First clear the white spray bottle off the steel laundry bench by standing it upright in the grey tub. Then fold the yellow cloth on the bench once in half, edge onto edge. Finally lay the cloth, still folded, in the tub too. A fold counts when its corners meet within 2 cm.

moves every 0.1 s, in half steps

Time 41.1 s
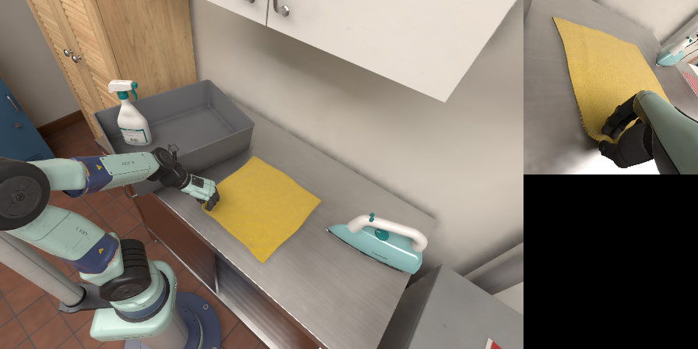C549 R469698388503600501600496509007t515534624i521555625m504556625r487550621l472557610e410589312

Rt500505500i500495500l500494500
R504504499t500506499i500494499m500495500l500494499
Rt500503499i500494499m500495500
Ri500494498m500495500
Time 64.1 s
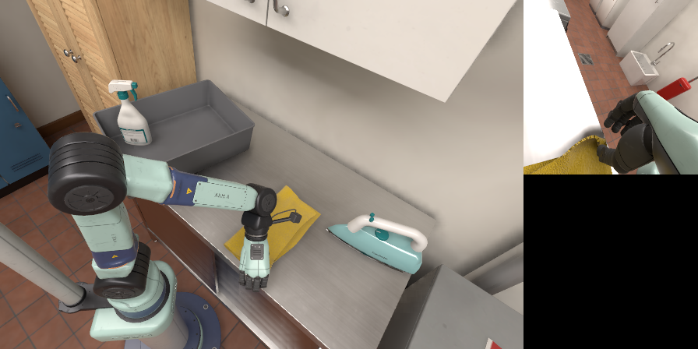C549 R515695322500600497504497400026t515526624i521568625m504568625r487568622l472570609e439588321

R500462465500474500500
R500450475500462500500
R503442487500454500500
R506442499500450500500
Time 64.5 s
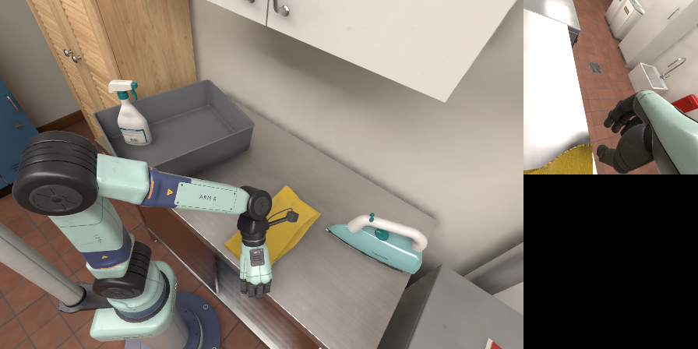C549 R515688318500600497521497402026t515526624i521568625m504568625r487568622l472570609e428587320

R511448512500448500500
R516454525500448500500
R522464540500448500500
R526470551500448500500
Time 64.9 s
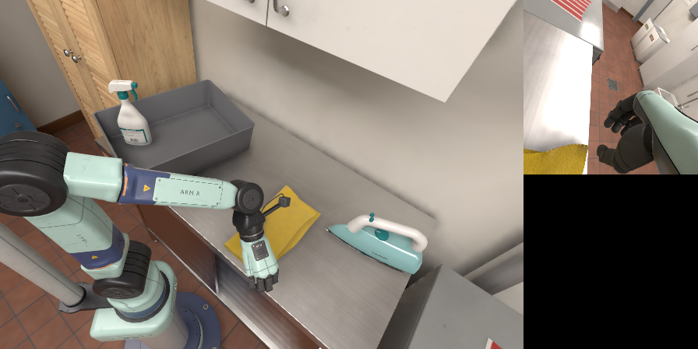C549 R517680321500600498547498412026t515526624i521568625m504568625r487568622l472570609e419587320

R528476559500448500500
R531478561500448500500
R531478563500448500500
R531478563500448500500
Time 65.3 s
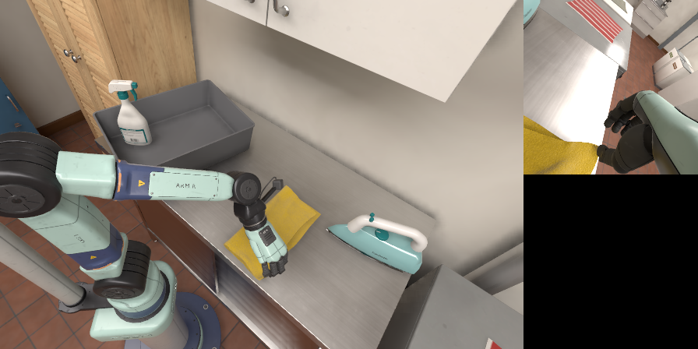C549 R521677330501600498570498428026t515526624i521568625m504568625r487568622l472570609e417588319

R529480563500448500500
R529482563500448500500
R531486563502448500500
R531488563502448500500
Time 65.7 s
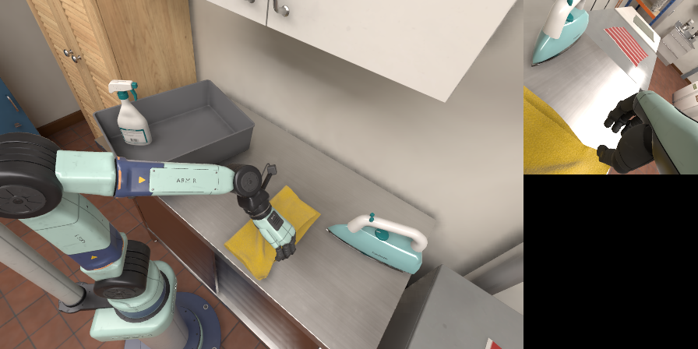C549 R526674340501600497587498450026t515526624i521568625m504568625r487568622l472570609e417587319

R531490563502448501500
R529490563500448500500
R531492563500448500500
R529496563500448500500
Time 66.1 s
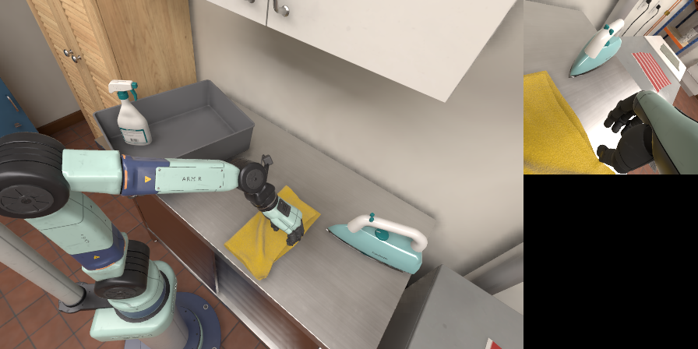C549 R531672349501600498597499477026t515526624i521568625m504568625r487568622l472570609e420587319

R532498564502448500500
R530500565502448501500
R532504564502448501500
R532504564500448500500
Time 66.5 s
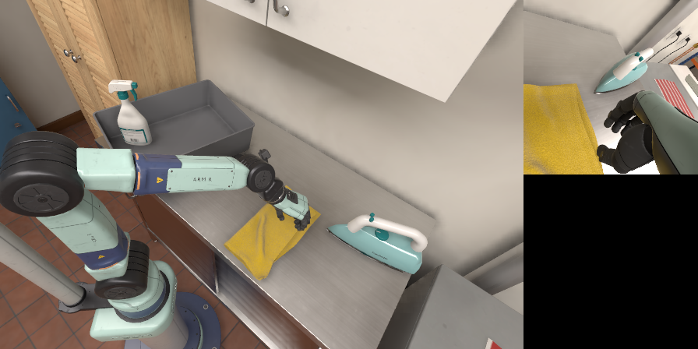C549 R535672360500600499600500505026t515526624i521568625m504568625r487568622l472570609e425587320

R532506564500448500500
R530506565502448500500
R530508565502448500500
R530508565502448500500
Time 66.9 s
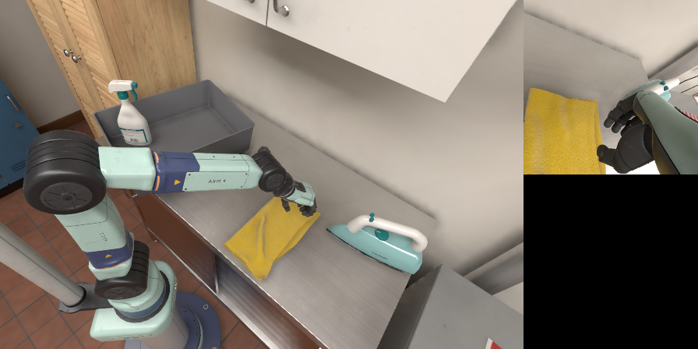C549 R540673370500600499595500532026t515526624i521568625m504568625r487568622l472570609e433587321

R532508566500448500500
R532508564500448500500
R531508563500448502500
R529508561502450501500
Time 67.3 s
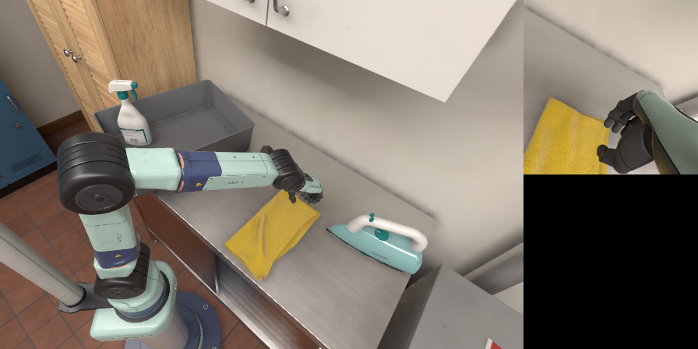C549 R545675380500600499582501557026t515526624i521568625m504568625r487568622l472570609e444589322

R524506552502458501500
R518506541502468500500
R510504524502480500500
R505502513
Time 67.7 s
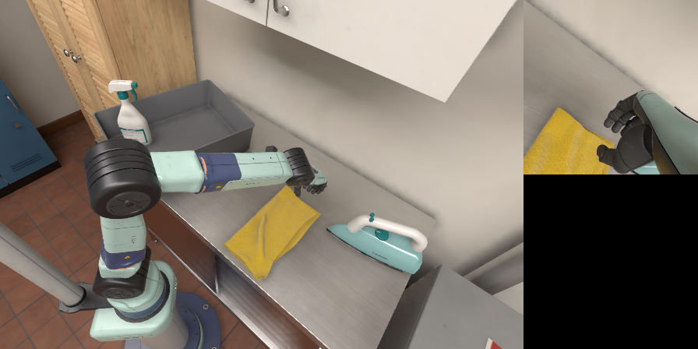C549 R548676387500600500569500572026t515526624i521568625m504568625r487568622l472570609e453591322

hold
hold
hold
R496522499500498500500t500493500i500506500m500506500r500507500l500506500
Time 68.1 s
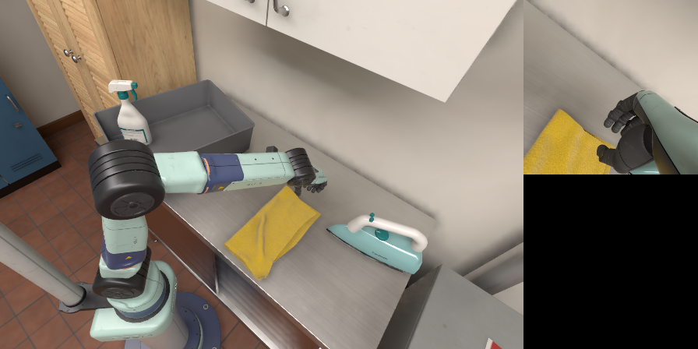C549 R548676388500600500568500574026t515526624i521568625m504568625r487568622l472570609e453591322

R493546497t500488500i500512500m500512500r500511500l500512500
R489572496500496500500r500511500
R489584496500496500500l500506500
R491582498500496500500
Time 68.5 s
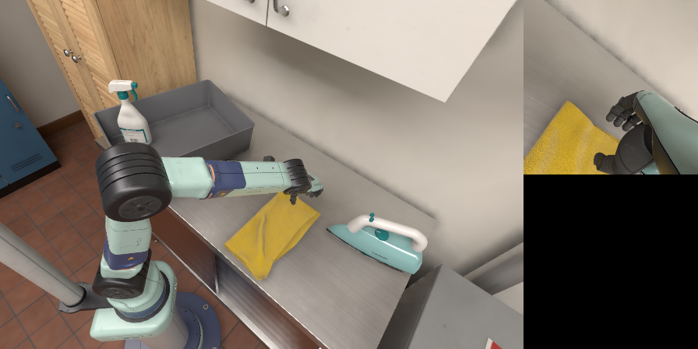C549 R547686387500600500566500575049t515515624i521579625m504579626r487579622l472582609e456592322

R494574499
R498564499
R498556499
R500538498
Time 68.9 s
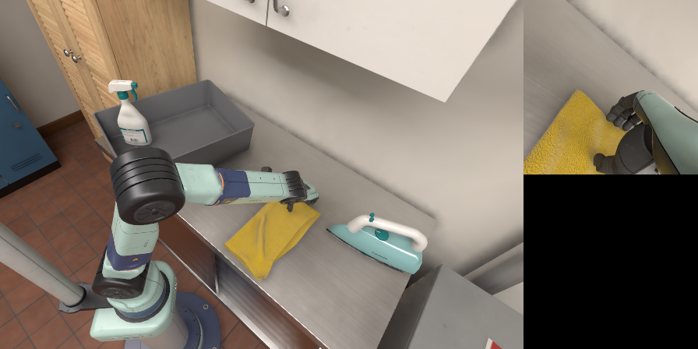C549 R546696387500600500566500575050t515514624i521580625m504580626r487580622l472582609e461594321

R500522500
hold
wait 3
Rt500506500i500495500m500495500r500495500l500495500
R498504499
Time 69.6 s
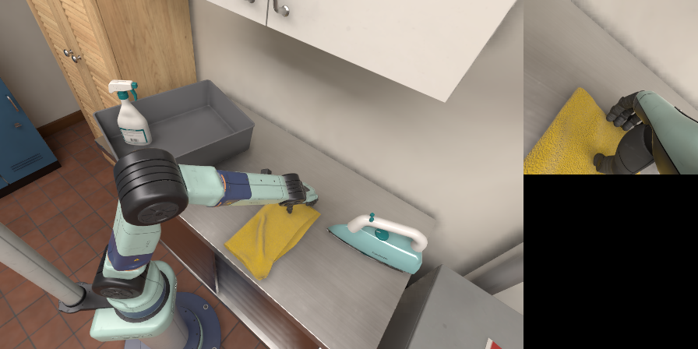C549 R546697387500600500566500575048t515515624i521579625m504579625r487579622l472581609e463594321

Ri500495500m500495500r500495500l500495500
R495506497t500504500i500495500m500495500r500495500l500495500
R495506495t500504500m500495500r500495500l500495500
Ri500496500m500495500r500495500l500495500
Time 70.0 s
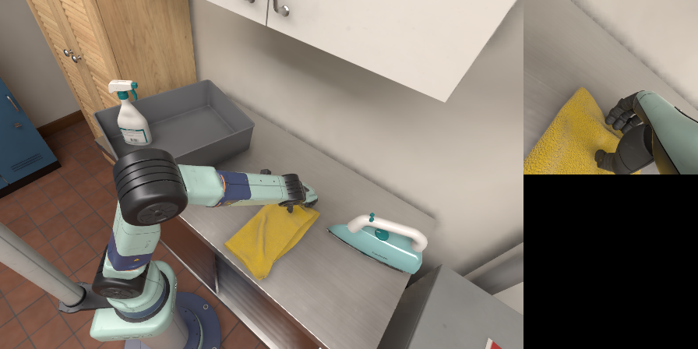C549 R546698387500600500566500575038t515519624i521573625m504573625r487573622l473575609e462594321

R495504495t500504500i500496500m500496500r500495500l500495500
R495506497t500504500i500496500m500496500r500495500l500495500
R495506495t500504500i500496500m500496500r500495500l500495500
Rt500504500i500496500m500496500r500495500l500495500
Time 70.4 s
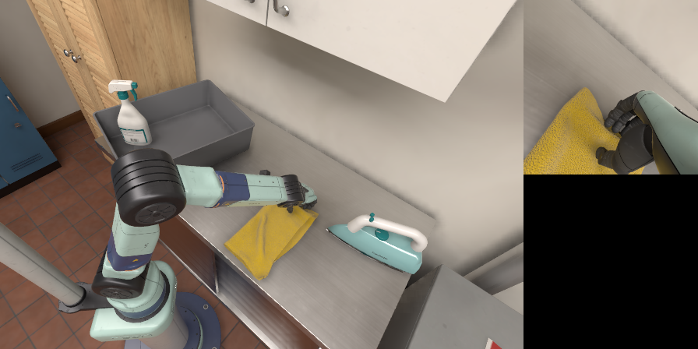C549 R546698386500600500566500575029t515523624i521568625m504567625r487566622l473568609e462594321

R495504495t500505500i500496500m500496500r500495500l500495500
Ri500496500m500496500r500495500l500495500
R495506495t500505500i500496500m500496501r500494500l500495500
R495506495t500505500i500496500m500496501r500494500l500495500
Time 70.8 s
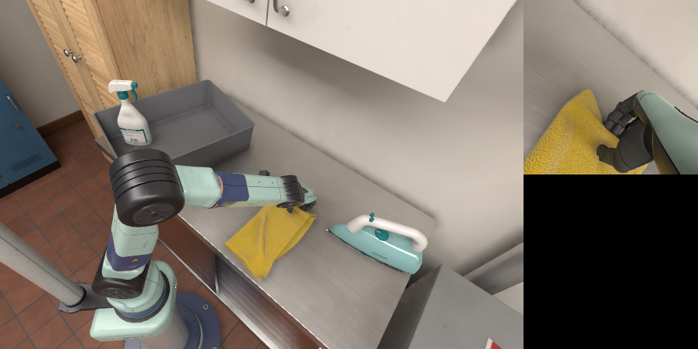C549 R545698386500600500566500575020t515527624i521563625m504562625r487560622l473562609e461594320

Rt500505500i500496500m500496500r500494500l500495500
R495504495t500506500i500496500m500495500r500494500l500495500
R495506495t500506500i500496500m500495500r500494500l500495500
R495506495t500506499i500496500r500494500l500495500
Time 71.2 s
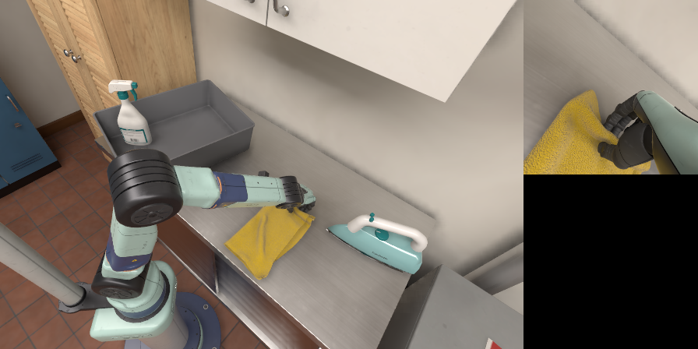C549 R544697385500600500566500575011t515531625i521559625m504557625r487553622l473556609e461593320

R495506495t500507499i500495500m500495500r500494499l500495500
Rt500507499i500495500m500495500l500495500
Rt500502500i500494500m500495500
Rt500502499i500493499m500499499
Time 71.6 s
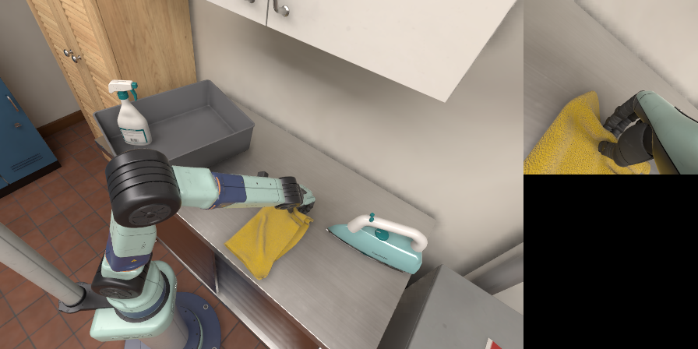C549 R544697384500600500566500575007t515532625i521556626m504554626r487548622l472550609e460593320

Ri500492499
Rt500506499m500498499
Rt501518496i499492497m500495499
Rt503529490i499487494m500492497
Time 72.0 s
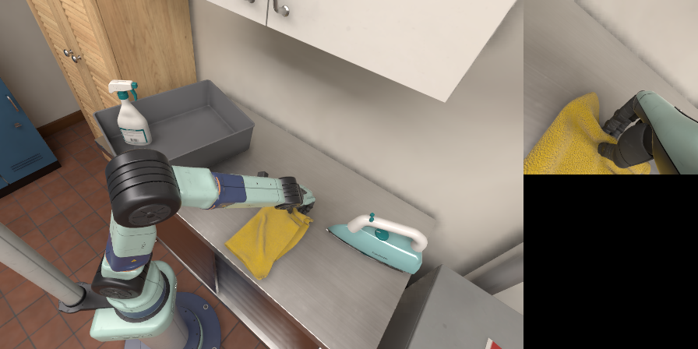C549 R544697384500600500566500575007t515531626i521552626m504553626r487548621l473549609e460593320

Rt504536485i498483492m501490496
Rt504535485i498482492m501490495
hold
hold
R492484492501500498500
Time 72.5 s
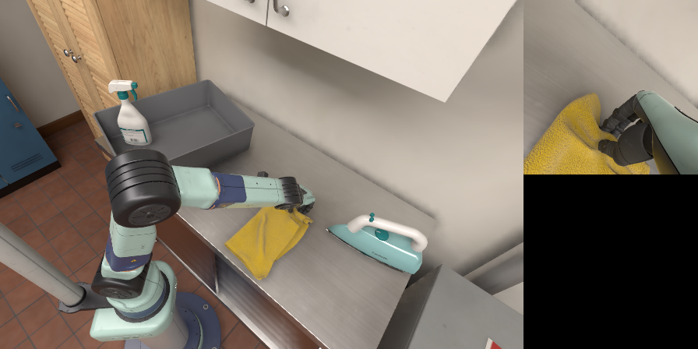C549 R544697384500600500566500575003t516534625i524552626m505553626r487548621l473549609e460593320

R484460485505500495500t503534485
R476432475508500492500
R470414468510500491500
R464400459512500489500m500489495
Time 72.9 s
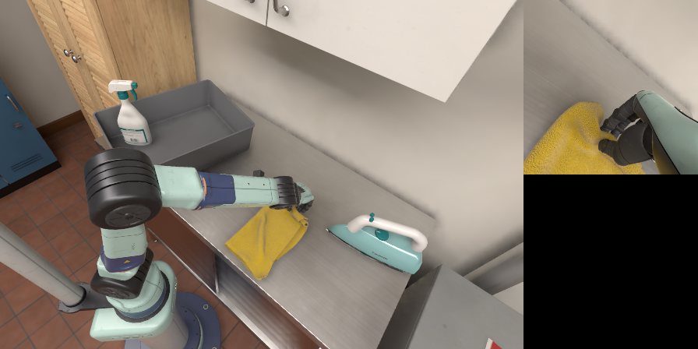C549 R541689381504600504566495575003t516534625i524552626m505553626r487548621l473549609e452590317

R458394450514500489500
R447386442516498488500
R442382436515498486500i496482492
R439378432515498486500
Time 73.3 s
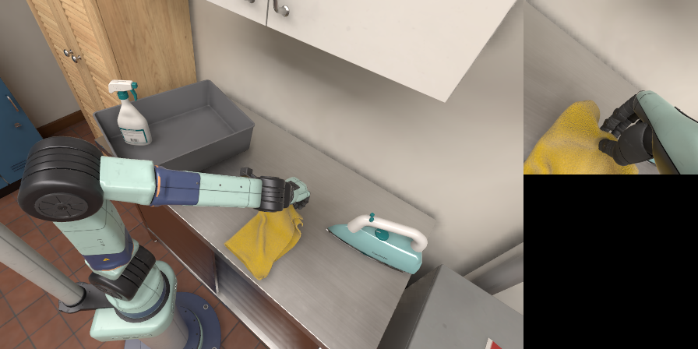C549 R534672373510599511565485575003t515535625i523553626m504553626r487548621l473549609e430587319

R436378429517500486500i497481492
R436378429517500486500
R434378427517500486500t505533485
R433380425516500488500i501479491
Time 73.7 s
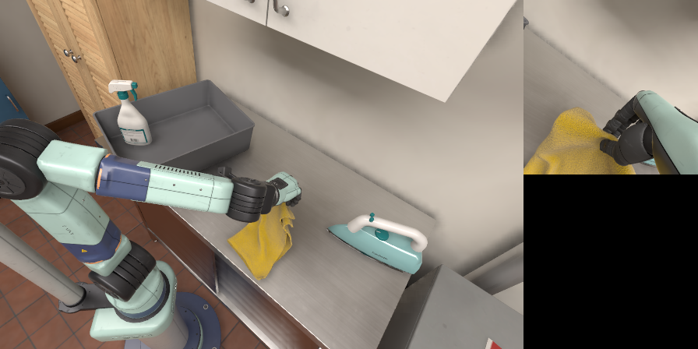C549 R525653362518596520563473573003t514535625i519554626m503553627r487548621l473549609e408589329

R433380423514500491500
R432382421512500491500
R430382422510498491500
R428380431510498491500
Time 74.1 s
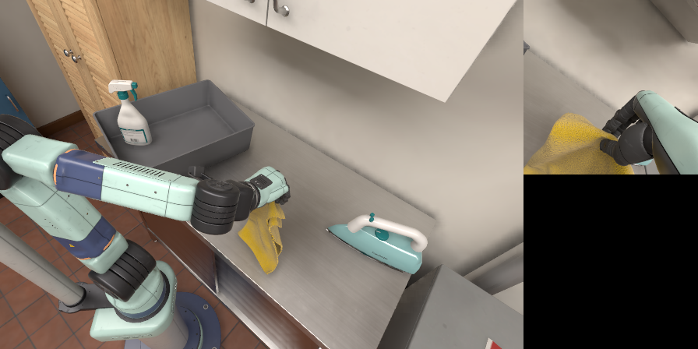C549 R515635351524593527561464570003t514535625i519554627m503553627r487548621l473549609e395594336

R426378446510500491500t505533485e456524533
R426378484509502494500e452528534
R429382523505504497500e451532536
R433388563502506501500e448534533
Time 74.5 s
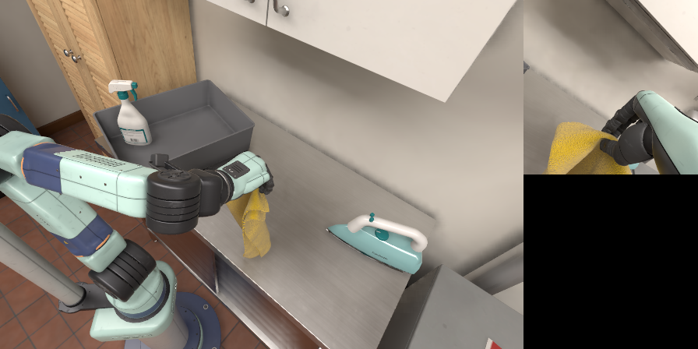C549 R504616346529591531560458568003t514535625i519554627m503553627r487548621l473549609e387598342

R438396586500506502500e452534532
R439400601500508502500e456534531
R439406607e462532531
R431414607500508500500
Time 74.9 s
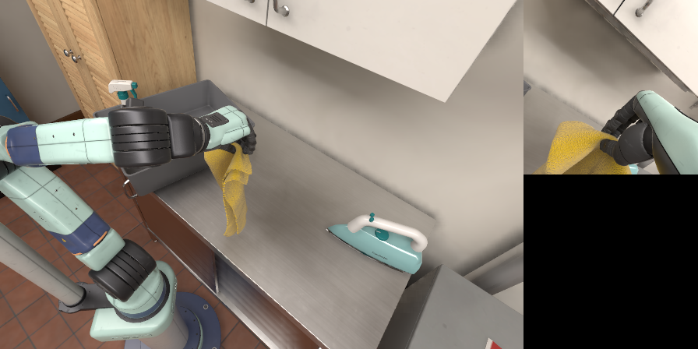C549 R494600360529591530563458566003t514535625i519554627m503553627r487548621l473549609e380603347

R418426606500508500500
R402444599502508500500
R389460594502508500500e439562539
R377478588e433572540
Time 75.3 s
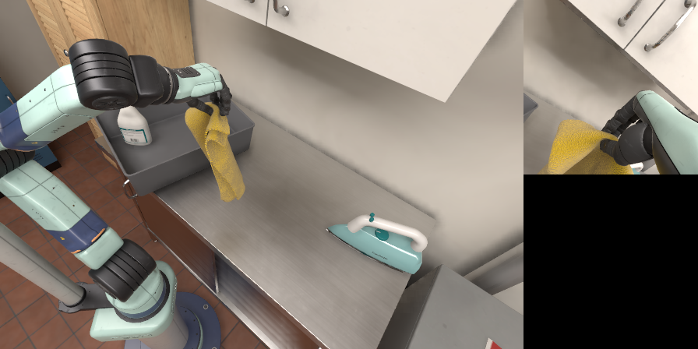C549 R480590376530591529565458563003t514535625i519554627m503553627r487548621l473549609e372611352

R370490584500506500500e433580540
R366498579500506500500e434582534
R366500577500506500500e439582529
R366500577500506502500e446578525
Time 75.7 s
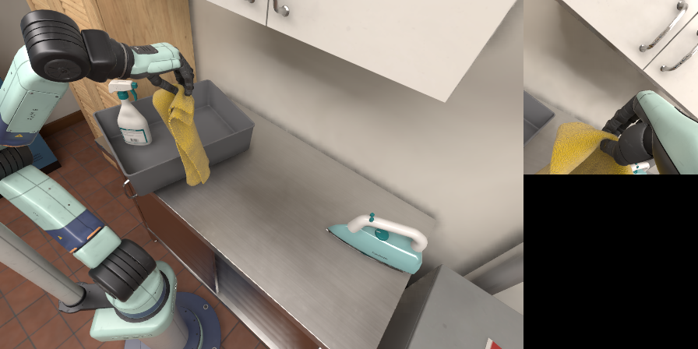C549 R460589388532591528567458561003t513535625i519554627m503554627r487548621l473549609e362623358

R366500577500506502500e454574521
R364502579500508502500e459570520
R364502577e465564516
R366502579500508500500
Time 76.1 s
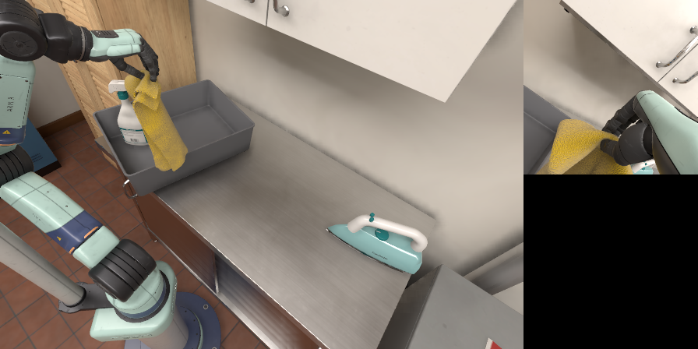C549 R439589400533591527570458558003t513535625i519554627m503554627r487548621l473549609e355635361

R366500577500506500500
R368500576500506500500
R373500573500506500500e488532509
R393500562e494522512
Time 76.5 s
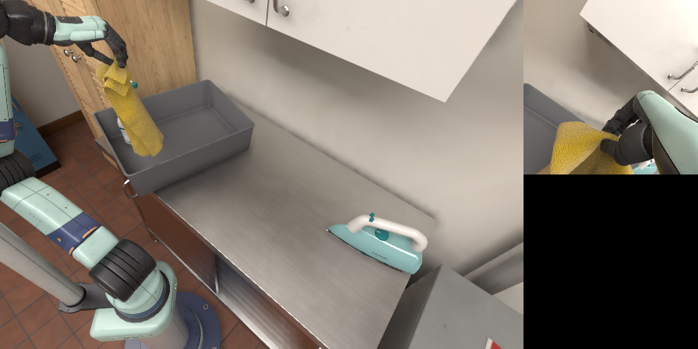C549 R418588412534591525572458555003t513535625i519554626m503554627r487548621l473549609e352642362

R417502548500504502500
R449502528
R475500514500502502500
hold
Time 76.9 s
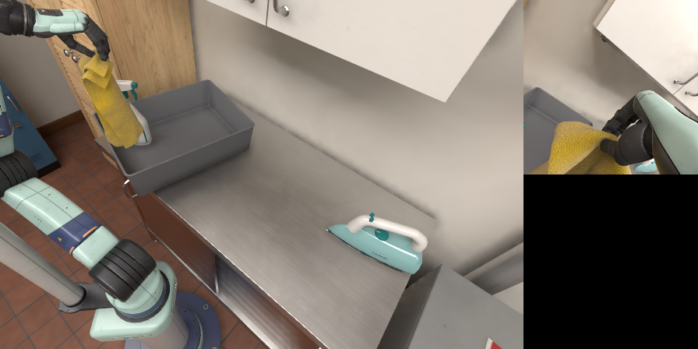C549 R408589418534591525573458554003t513535625i519554626m503554627r487548621l473549609e351644364

hold
hold
hold
hold
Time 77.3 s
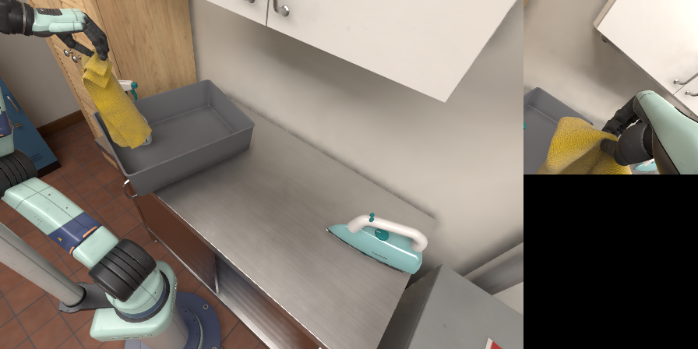C549 R407589418534591525573458554003t513535625i519554626m503554627r487548621l473549609e351644364

R500500500
hold
hold
hold
